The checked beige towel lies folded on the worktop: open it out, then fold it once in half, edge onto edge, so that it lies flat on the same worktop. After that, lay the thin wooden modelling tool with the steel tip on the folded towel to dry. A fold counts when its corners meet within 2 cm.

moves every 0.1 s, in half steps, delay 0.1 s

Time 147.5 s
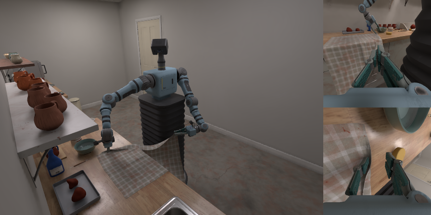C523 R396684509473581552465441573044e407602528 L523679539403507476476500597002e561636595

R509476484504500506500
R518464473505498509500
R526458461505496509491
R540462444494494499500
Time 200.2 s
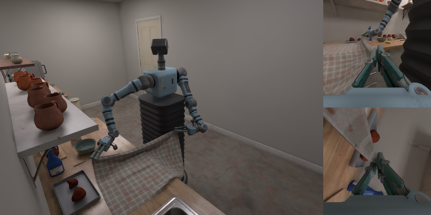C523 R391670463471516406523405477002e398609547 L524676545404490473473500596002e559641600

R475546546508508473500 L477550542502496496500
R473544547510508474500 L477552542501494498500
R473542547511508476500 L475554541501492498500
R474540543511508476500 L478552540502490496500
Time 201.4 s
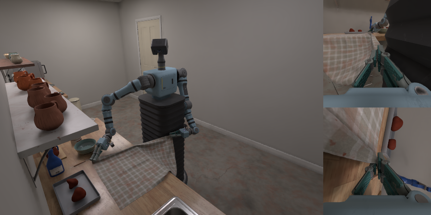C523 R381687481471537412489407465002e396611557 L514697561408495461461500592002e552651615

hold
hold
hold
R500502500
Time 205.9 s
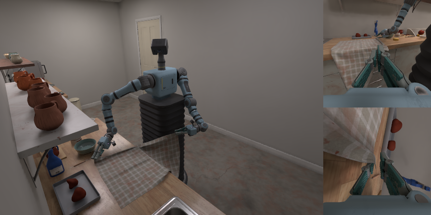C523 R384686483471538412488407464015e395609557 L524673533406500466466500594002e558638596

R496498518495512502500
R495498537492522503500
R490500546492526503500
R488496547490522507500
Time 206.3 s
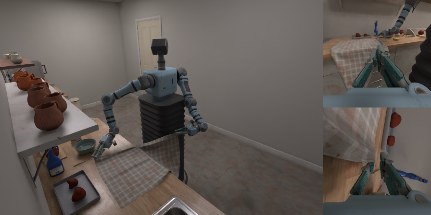C523 R383685488462534414486406469015e395610559 L524673532406500466466500594002e558638596

R501476538484506512500
R519456530476494520500
R535446524474486524500
R547442523473482525500
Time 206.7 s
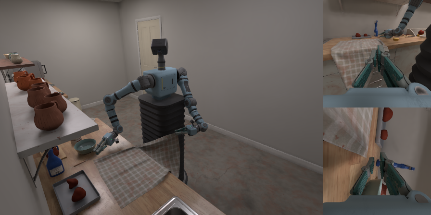C523 R384680495456520412494402481015e396614567 L524673532406500466466500594002e558638596

R561444516477478527500
R574450506483476528504
R583462495490472526500
R588472489495470526504
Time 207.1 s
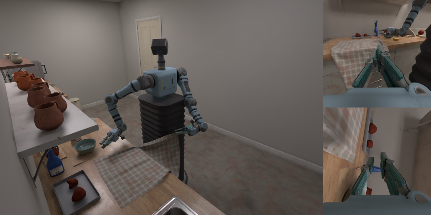C523 R397669498467502405514401494019e396616574 L524673533406500466466500594002e558638596

R588482484499468526500
R586486484501468527504
R584488483503468528500
R583490485503468528503
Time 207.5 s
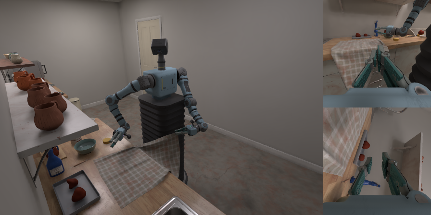C523 R414666495487498401533405498026e397617575 L524673532406500466466500594002e558638596

R582492488503470528500
R580494492503470528503
R576494497503468528500
R572494499501468527504
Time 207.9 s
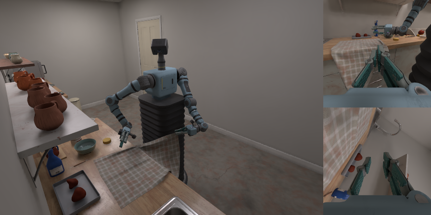C523 R431664493507499400550413504032e397618574 L524673532406500466466500594002e558638596

R570494505501470527500 L500498500
R569496507501470527503
R568498510501468527500
R565498511499468528503
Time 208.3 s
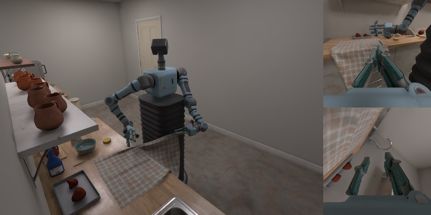C523 R444663494526503403563424515040e397617572 L524673532406500466466500594002e558638596

R564500513499468528500
R563502515499468526504
R561504516499468526500
R561504516499468526503
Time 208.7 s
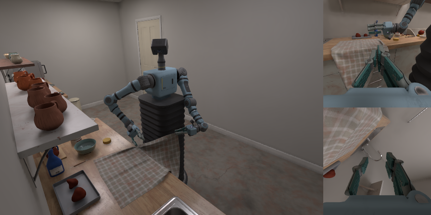C523 R457664496544509411572437529047e396615569 L524673532406500466466500594002e558638596

R561504516499468526500
R558504517498468523500
R558506517496466524500
R557506519496466524500
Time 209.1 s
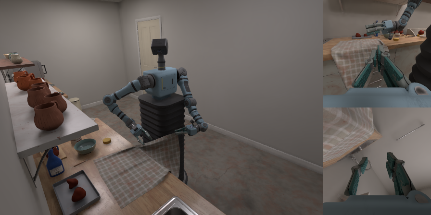C523 R469664499559516421574450545050e396613564 L524673532406500466466500594002e558638596

R555506518496466524500
R553506519497466523500
R553506519497466523500
R552504521495466522500
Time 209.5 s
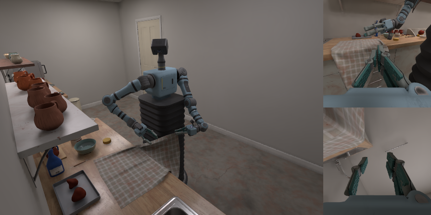C523 R480665503572524435569464563050e396612559 L524673532406500466466500594002e558638596

R550504520495464522500
R547504518496464520500
R544502519496464520500
R543502521496464520500
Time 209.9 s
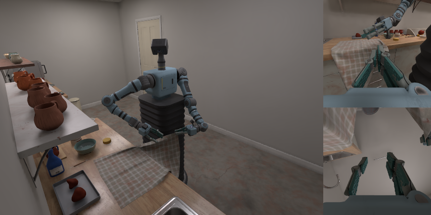C523 R490666506581533452557476579050e397611551 L524673532406500466466500594002e558638596

R540502522495464517500
R536500523495464517500
R531498525495464517500
R528498526494464515500
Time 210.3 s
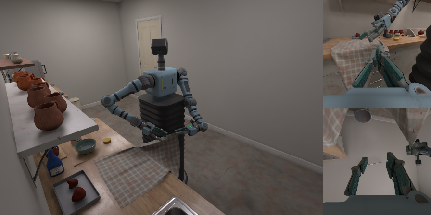C523 R497666511586542471538485591050e400609544 L524673532406500466466500594002e558638596

R522502525494466515500
R515502524494468515500
R511500525494468513500
R507500523494468513500
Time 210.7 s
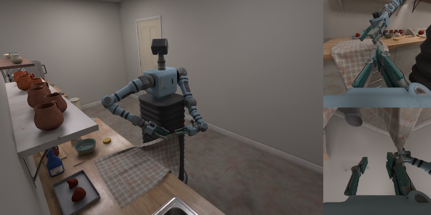C523 R501667515586550489516493598050e402608538 L524673532406500466466500594002e558638596

R504500521495468511500
R501502522495468511500
R497502521495468511500
R494502519492468512500
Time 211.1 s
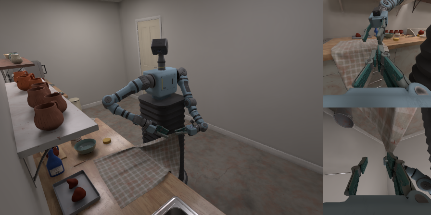C523 R502667520582557506494497600050e404606534 L524673532406500466466500594002e558638596

R490500517493470510500
R488500517496474509500
R490500513497480507500
R494498508498484505500
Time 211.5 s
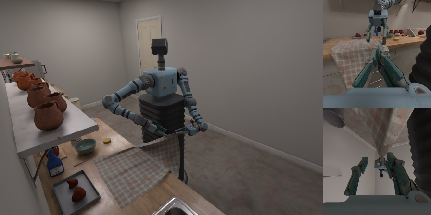C523 R499667523575563520475500597050e405605532 L524673532406500466466500594002e558638596

R496498505
hold
hold
R502500501500500500500
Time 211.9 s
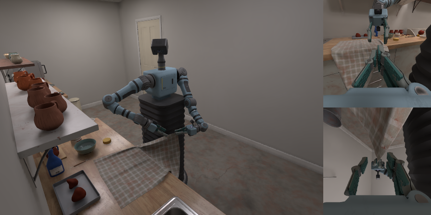C523 R499667524573564523470500595050e406604530 L524673532406500466466500594002e558638596

hold
R500500500
hold
hold
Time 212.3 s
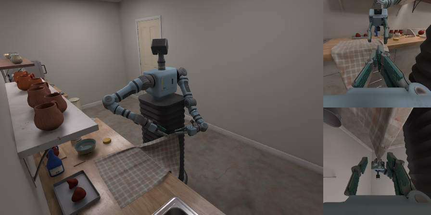C523 R499667524573564523470500595050e406605531 L524673532406500466466500594002e558638596

R506506507500502500500
R513512515500506500500
R522518520500512500500
R526520525500514500500
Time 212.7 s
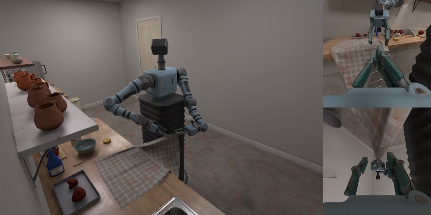C523 R500669526574564521472500596050e406610534 L524673532406500466466500594002e558638596

R529522524500514500500
R527522518499514502495
R526520511499512502500
R524520506500508500493
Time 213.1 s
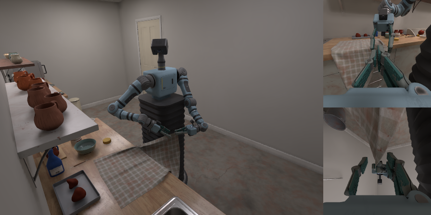C523 R506673530575564513482500598047e408626546 L524673532406500466466500594002e558638596

R522518501502506501500
R517514501502504501500
hold
R502502501
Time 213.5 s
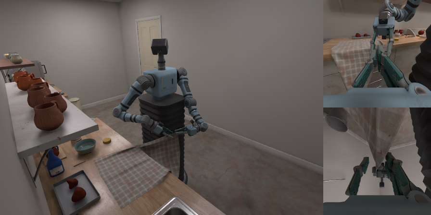C523 R510677531576564511486500599043e414636554 L524673532406500466466500594002e558638596

R500500500
hold
R500500500500500500481
hold
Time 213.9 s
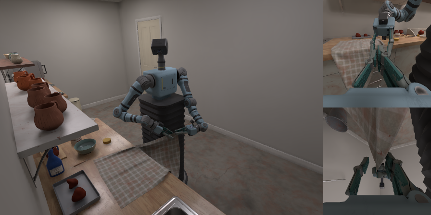C523 R510677531576564511486500599043e415637554 L524673532406500466466500594002e558638596

R499500502
hold
hold
R500500500500500500476
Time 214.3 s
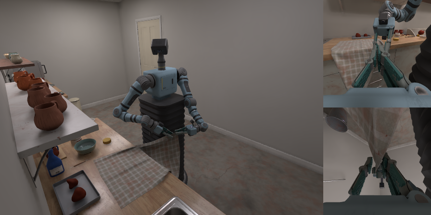C523 R510677531576564511486500599024e414636554 L524673532406500466466500594002e558638596

hold
hold
hold
hold
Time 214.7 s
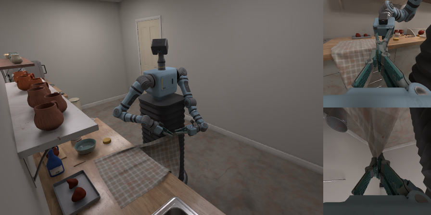C523 R510677531576564511486500599002e415636554 L524673532406500466466500594002e558638596

hold
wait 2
L500500500500500500528
hold
hold
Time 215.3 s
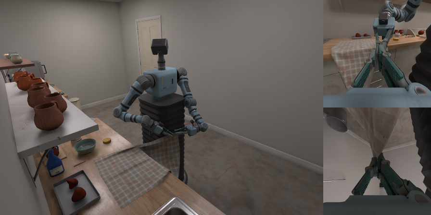C523 R510677531576564511486500599002e415636554 L524673532406500466466500594011e558638596

hold
hold
hold
L507498503
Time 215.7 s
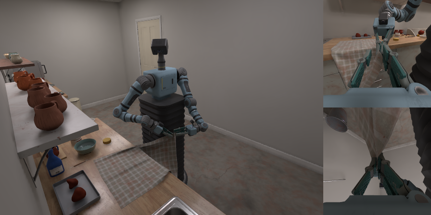C523 R510677531576564511486500599002e415636554 L524673532406500466466500594030e558638596

L518494508
L537488516500500500506
L557480523
R499498502501504498500 L573474528500498500500
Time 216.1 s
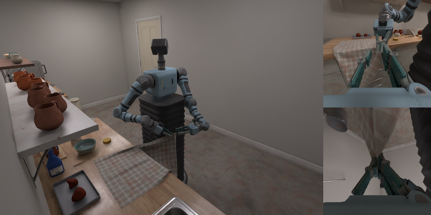C523 R510677531576564511486500599002e415636554 L529672534406500466466500594030e559640599

R498498504503510497500 L581466529499494502500
R498498505510518493500 L584460528499492502500
R498498504516528489500 L584458528499490502500
R495496502519532487500 L584456527499490502500
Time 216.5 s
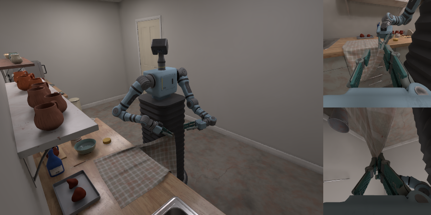C523 R510677531579561507495495600002e413635556 L546665540408501462462500593036e564643606

R493492501519532487500 L581458525499490502500
R489490500518534484500 L570464520499492502500
R490490498518534484500 L549474513498494504500
R488486497519534482500 L529484509
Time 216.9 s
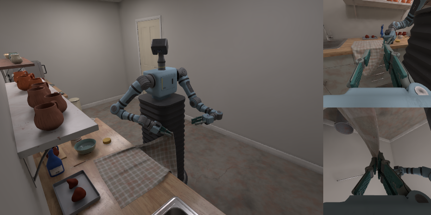C523 R508675531585553495517481597002e408632561 L561657545410501456456500590036e572643612

R488484497517532481500 L511494505
R486482496517532481500
R486480496515532480500
R486476496513532480500
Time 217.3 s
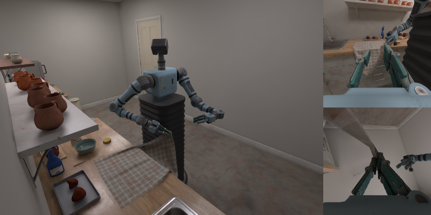C523 R506672530588543481535466587002e404628566 L564656545410500455455500590036e574642613

R485474495513532480500
R484474497512532479500
R482472496511534476500
R479468493508534477500
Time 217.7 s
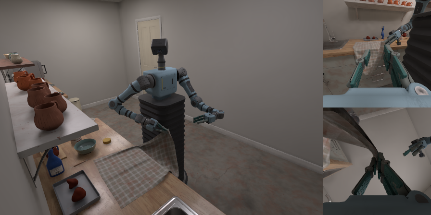C523 R502667530588533465547453574002e402626574 L564656545410500456456500590036e574642613

R475464491506534476500
R474458489504534476500
R472454485502534475500
R471450481501534474500
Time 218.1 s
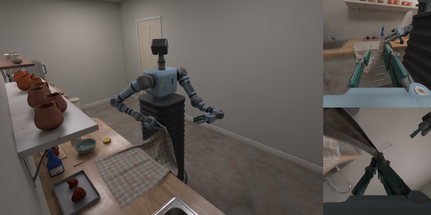C523 R497659528581521446554441559002e402624585 L564656545410500456456500590036e574642613

R471444476497532472500
R468440473496532470500
R465436471494532469500
R460436467494532469500
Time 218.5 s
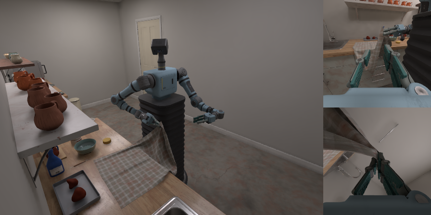C523 R490648523570505429554431548002e402621592 L564656545410500456456500590036e574642613

R457438463492530468500
R452444461492530468500
R444450460494532469500
R437458459496532470500
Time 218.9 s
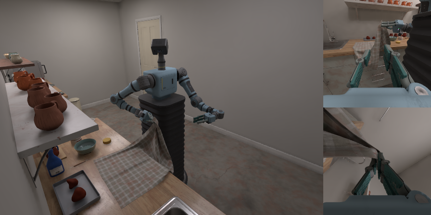C523 R481637516554489416547422541002e401620591 L564656545410500455455500590036e574642613

R430464456498534471500
R425474456498536471500
R421484456500536471500
R418494457501536474500
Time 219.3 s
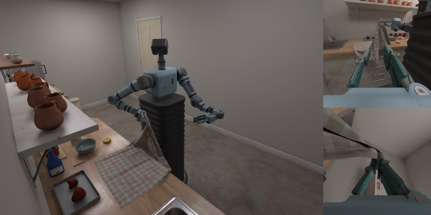C523 R466630507531479407538413532002e398618584 L564656545410500455455500590036e574642613

R418504459503536477500
R416514463504536480500
R415520465505536483500
R414528466506534487500
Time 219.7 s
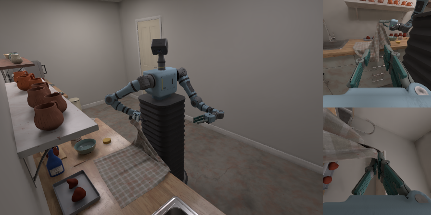C523 R449631499506478403531408523002e396615575 L564656545410500455455500590036e574642613

R415534469505532489500
R418540472505528489500
R419544475505524489500
R419548480507520490500
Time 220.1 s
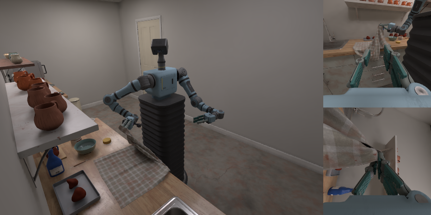C523 R432638493486481403527405515002e395613567 L564656545410500455455500590036e574642613

R420552482507518490500
R421554485509516491500
R423556486509512489500
R424558488511510490500
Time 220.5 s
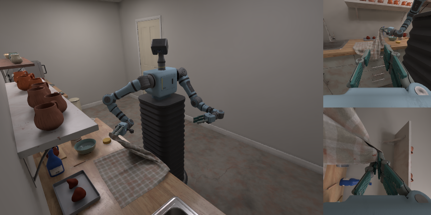C523 R416649490474486404522403509002e395612564 L564656545410500455455500590036e574642613

R423558492512510488500
R422560494515510487500
R424560495516508488500
R426560494517508486500
